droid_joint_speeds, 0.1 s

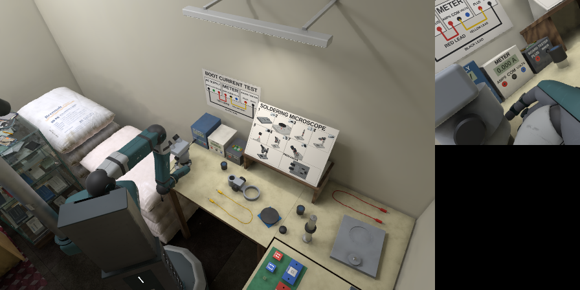R joints 47 87 111 -96 81, 423 -340 860, 95 -16 -26, -16 -99 0, 39, tips 15 9 125, 15 83 125, 6 44 69. Torso joints 787. Base. Camera -743 -348 2156, 68 -13 -72, -27 -96 -9

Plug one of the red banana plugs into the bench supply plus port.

[0.00, 0.00, 0.00, 0.00, 0.00, 0.61, 0.000, 0.000, 0.000, 0.000, 0.000, 0.000, 0.000, 0.000, 0.000, 0.000, 0.000, 0.000, 0.00]
